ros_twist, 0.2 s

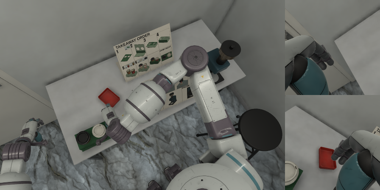R 593 63 1042, 0 0 -100, 97 -22 0, 90, tips 21 2 153, 30 113 155, 5 114 155. L 775 400 1020, 0 0 -100, -98 22 0, 89, tips 21 -3 153, 30 -112 154, 6 -112 154. Base. Camera 326 70 2030, 27 -22 -94, -61 -79 1

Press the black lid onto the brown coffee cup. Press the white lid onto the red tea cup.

right_twist: {linear: {x: -0.005, y: -0.023, z: 0.025}, angular: {x: 0.00, y: 0.00, z: 0.00}}
right_gripper: {position: 0.090}
right_thumb: {thumb_x: 0.000, thumb_y: 0.000, thumb_z: 0.000}
right_index: {index_x: 0.000, index_y: 0.000, index_z: 0.000}
right_middle: {middle_x: 0.000, middle_y: 0.000, middle_z: 0.000}
left_twist: {linear: {x: 0.000, y: 0.000, z: 0.000}, angular: {x: 0.00, y: 0.00, z: 0.00}}
left_gripper: {position: 0.088}
left_thumb: {thumb_x: 0.000, thumb_y: 0.000, thumb_z: 0.000}
left_index: {index_x: 0.000, index_y: 0.000, index_z: 0.000}
left_middle: {middle_x: 0.000, middle_y: 0.000, middle_z: 0.000}
cmd_vel: {linear: {x: 0.000, y: 0.000}, angular: {z: 0.00}}
